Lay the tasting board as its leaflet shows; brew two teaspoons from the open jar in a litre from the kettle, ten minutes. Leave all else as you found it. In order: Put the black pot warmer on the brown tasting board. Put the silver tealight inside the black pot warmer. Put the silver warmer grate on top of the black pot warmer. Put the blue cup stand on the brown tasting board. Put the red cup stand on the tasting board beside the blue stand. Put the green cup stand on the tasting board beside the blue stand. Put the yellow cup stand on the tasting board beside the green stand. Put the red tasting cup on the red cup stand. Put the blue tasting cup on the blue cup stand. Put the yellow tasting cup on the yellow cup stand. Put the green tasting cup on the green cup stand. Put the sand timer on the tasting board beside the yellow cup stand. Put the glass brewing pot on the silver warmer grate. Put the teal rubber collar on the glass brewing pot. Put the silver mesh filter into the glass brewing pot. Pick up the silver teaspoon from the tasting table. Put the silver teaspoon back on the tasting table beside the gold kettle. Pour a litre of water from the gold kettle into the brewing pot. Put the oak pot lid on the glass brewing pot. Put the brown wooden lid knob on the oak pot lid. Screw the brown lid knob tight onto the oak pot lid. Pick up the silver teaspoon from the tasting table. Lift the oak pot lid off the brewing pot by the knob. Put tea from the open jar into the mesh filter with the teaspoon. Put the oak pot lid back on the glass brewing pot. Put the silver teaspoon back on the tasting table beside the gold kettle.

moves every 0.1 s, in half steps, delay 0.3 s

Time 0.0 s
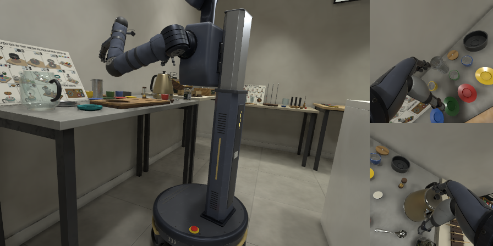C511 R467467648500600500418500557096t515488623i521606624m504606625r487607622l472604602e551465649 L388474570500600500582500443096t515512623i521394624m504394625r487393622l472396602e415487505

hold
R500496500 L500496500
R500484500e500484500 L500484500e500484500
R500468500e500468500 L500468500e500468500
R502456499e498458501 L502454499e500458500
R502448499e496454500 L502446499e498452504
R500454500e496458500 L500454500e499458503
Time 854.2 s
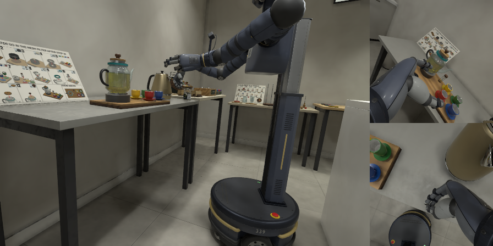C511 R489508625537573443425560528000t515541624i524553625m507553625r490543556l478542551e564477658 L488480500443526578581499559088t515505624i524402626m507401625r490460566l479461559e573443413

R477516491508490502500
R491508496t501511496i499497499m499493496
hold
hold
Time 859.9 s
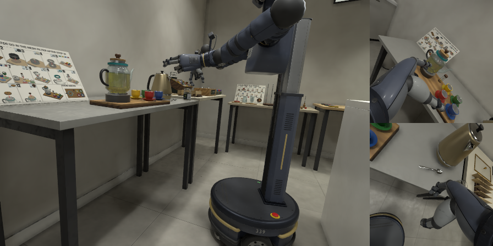C511 R525498609523596486423527558070t515504624i524590625m506589625r490540566l478540559e569456672 L488480500444526578581499559096t515513623i524395624m507394625r490460566l479461559e573443413

R516500495500502500500 L500500500
hold
hold
hold
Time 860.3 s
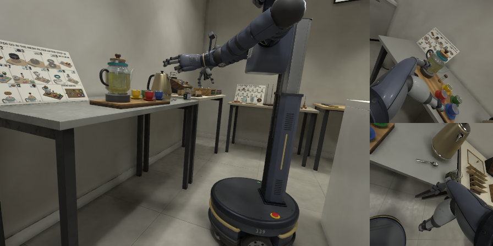C511 R538498607516598487425521562096t515491624i524604625m506603626r490540566l478540559e573453675 L488480500444526578581499559096t515513623i524395624m507394625r490460566l479461559e573443413

hold
R500500500
hold
hold
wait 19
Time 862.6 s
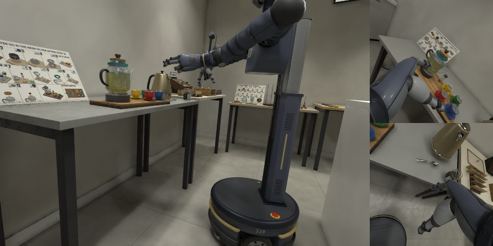C511 R538498607516598487425521563096t515488623i524606624m506606626r490540566l478540559e572452675 L488480500444526578581499559096t515513623i524395624m507394625r490460566l479461559e573443413

hold
hold
hold
hold
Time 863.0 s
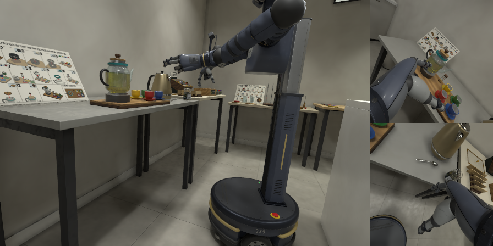C511 R538498607516598487425521563096t515488623i524606624m506606626r490540566l478540559e572452675 L488480500444526578581499559096t515513623i524395624m507394625r490460566l479461559e573443413

hold
hold
hold
hold
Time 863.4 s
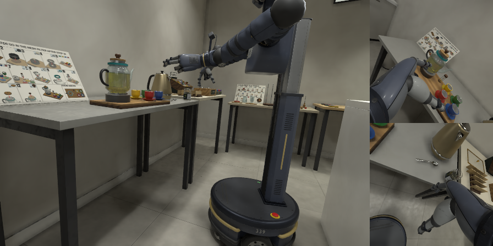C511 R538498607516598487425521563096t515488623i524606624m506606626r490540566l478540559e572452675 L488480500444526578581499559096t515513623i524395624m507394625r490460566l479461559e573443413

hold
hold
hold
hold
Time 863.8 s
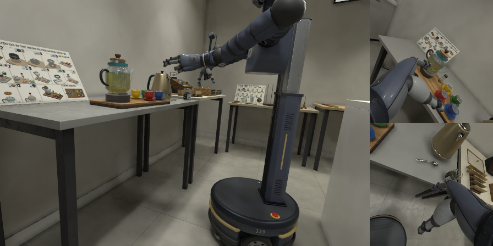C511 R538498607516598487425521563096t515488623i524606624m506606626r490540566l478540559e572452675 L488480500444526578581499559096t515513623i524395624m507394625r490460566l479461559e573443413

hold
hold
hold
hold
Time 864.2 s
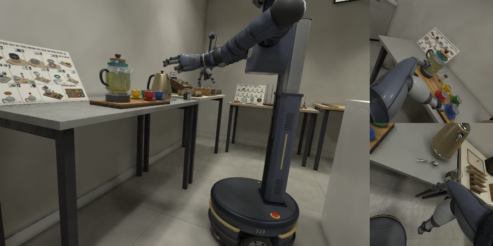C511 R538498607516598487425521563096t515488623i524606624m506606626r490540566l478540559e572452675 L488480500444526578581499559096t515513623i524395624m507394625r490460566l479461559e573443413

hold
hold
hold
hold
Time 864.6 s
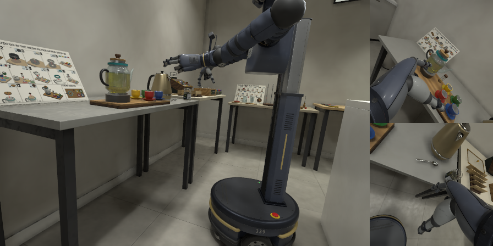C511 R538498607516598487425521563096t515488623i524606624m506606626r490540566l478540559e572452675 L488480500444526578581499559096t515513623i524395624m507394625r490460566l479461559e573443413

hold
hold
hold
hold
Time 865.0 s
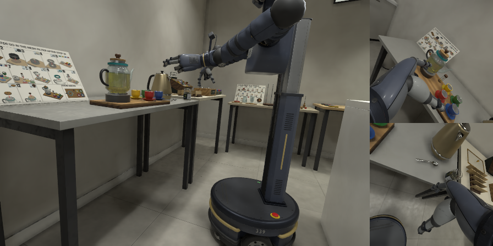C511 R538498607516598487425521563096t515488623i524606624m506606626r490540566l478540559e572452675 L488480500444526578581499559096t515513623i524395624m507394625r490460566l479461559e573443413

hold
hold
hold
hold
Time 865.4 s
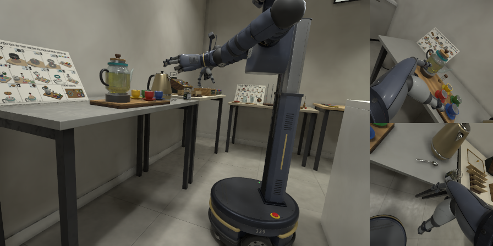C511 R538498607516598487425521563096t515488623i524606624m506606626r490540566l478540559e572452675 L488480500444526578581499559096t515513623i524395624m507394625r490460566l479461559e573443413

hold
hold
hold
hold
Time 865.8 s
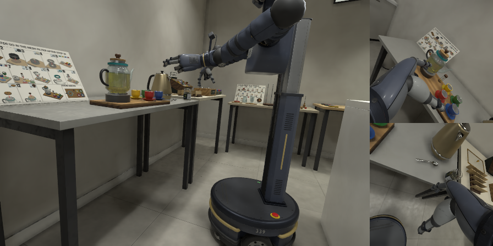C511 R538498607516598487425521563096t515488623i524606624m506606626r490540566l478540559e572452675 L488480500444526578581499559096t515513623i524395624m507394625r490460566l479461559e573443413

hold
hold
hold
hold
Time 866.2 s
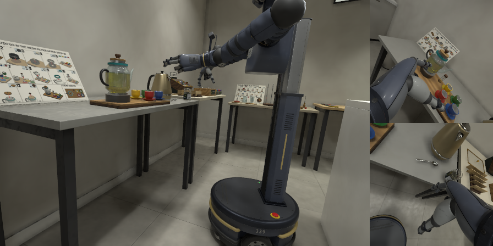C511 R538498607516598487425521563096t515488623i524606624m506606626r490540566l478540559e572452675 L488480500444526578581499559096t515513623i524395624m507394625r490460566l479461559e573443413

hold
hold
hold
hold
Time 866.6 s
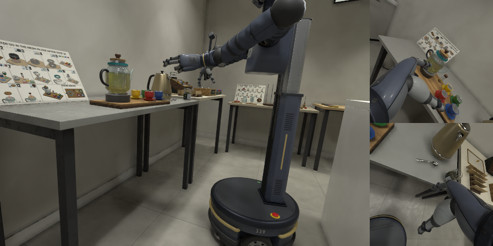C511 R538498607516598487425521563096t515488623i524606624m506606626r490540566l478540559e572452675 L488480500444526578581499559096t515513623i524395624m507394625r490460566l479461559e573443413

hold
hold
hold
hold
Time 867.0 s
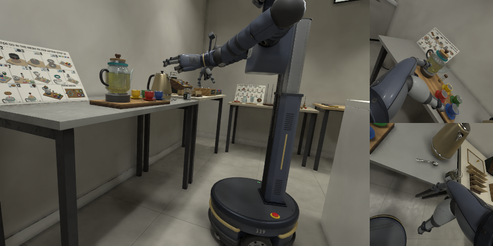C511 R538498607516598487425521563096t515488623i524606624m506606626r490540566l478540559e572452675 L488480500444526578581499559096t515513623i524395624m507394625r490460566l479461559e573443413

hold
hold
hold
hold
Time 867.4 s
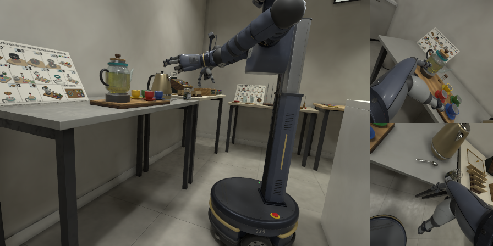C511 R538498607516598487425521563096t515488623i524606624m506606626r490540566l478540559e572452675 L488480500444526578581499559096t515513623i524395624m507394625r490460566l479461559e573443413

hold
hold
hold
hold
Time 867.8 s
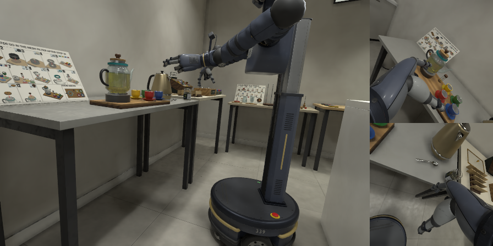C511 R538498607516598487425521563096t515488623i524606624m506606626r490540566l478540559e572452675 L488480500444526578581499559096t515513623i524395624m507394625r490460566l479461559e573443413

hold
hold
hold
hold
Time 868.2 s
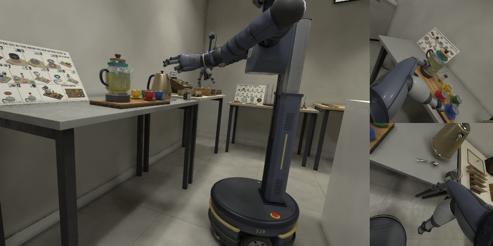C511 R538498607516598487425521563096t515488623i524606624m506606626r490540566l478540559e572452675 L488480500444526578581499559096t515513623i524395624m507394625r490460566l479461559e573443413

hold
hold
hold
hold
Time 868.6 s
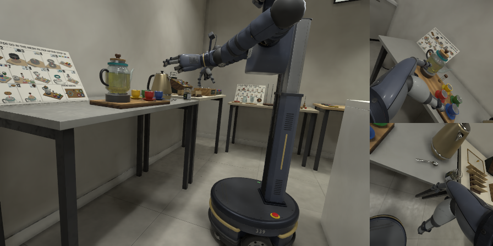C511 R538498607516598487425521563096t515488623i524606624m506606626r490540566l478540559e572452675 L488480500444526578581499559096t515513623i524395624m507394625r490460566l479461559e573443413

hold
hold
hold
hold
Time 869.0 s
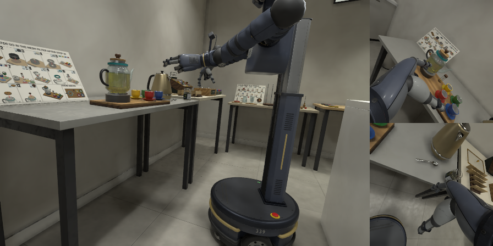C511 R538498607516598487425521563096t515488623i524606624m506606626r490540566l478540559e572452675 L488480500444526578581499559096t515513623i524395624m507394625r490460566l479461559e573443413

hold
hold
hold
hold
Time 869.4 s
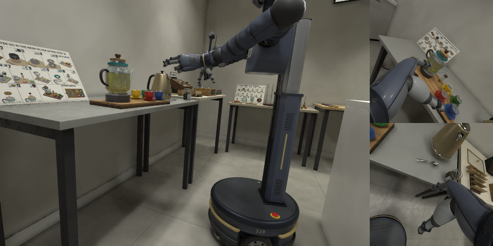C511 R538498607516598487425521563096t515488623i524606624m506606626r490540566l478540559e572452675 L488480500444526578581499559096t515513623i524395624m507394625r490460566l479461559e573443413

hold
hold
hold
hold
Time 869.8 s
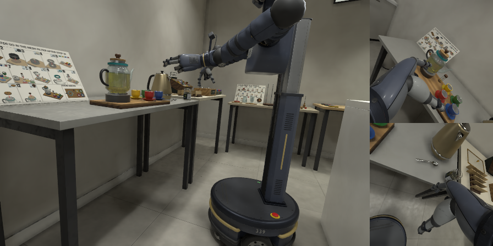C511 R538498607516598487425521563096t515488623i524606624m506606626r490540566l478540559e572452675 L488480500444526578581499559096t515513623i524395624m507394625r490460566l479461559e573443413

hold
hold
hold
hold
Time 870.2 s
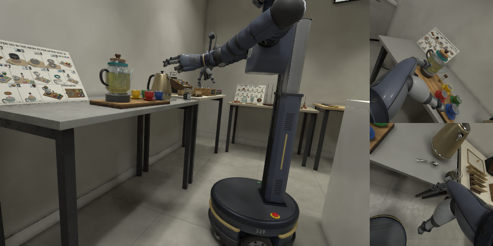C511 R538498607516598487425521563096t515488623i524606624m506606626r490540566l478540559e572452675 L488480500444526578581499559096t515513623i524395624m507394625r490460566l479461559e573443413

hold
hold
hold
hold
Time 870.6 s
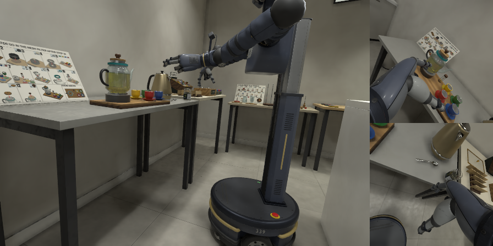C511 R538498607516598487425521563096t515488623i524606624m506606626r490540566l478540559e572452675 L488480500444526578581499559096t515513623i524395624m507394625r490460566l479461559e573443413

hold
hold
hold
hold
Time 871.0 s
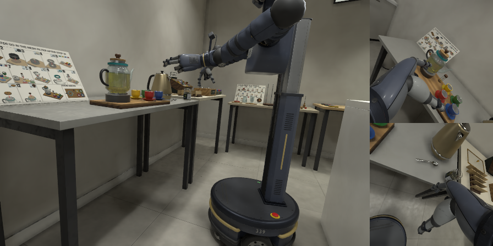C511 R538498607516598487425521563096t515488623i524606624m506606626r490540566l478540559e572452675 L488480500444526578581499559096t515513623i524395624m507394625r490460566l479461559e573443413

hold
hold
hold
hold
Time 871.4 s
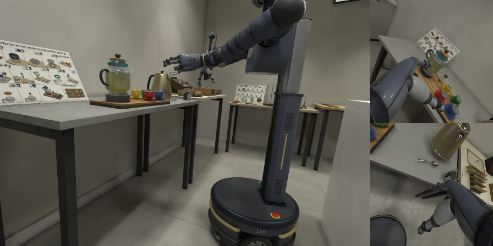C511 R538498607516598487425521563096t515488623i524606624m506606626r490540566l478540559e572452675 L488480500444526578581499559096t515513623i524395624m507394625r490460566l479461559e573443413

hold
hold
hold
hold
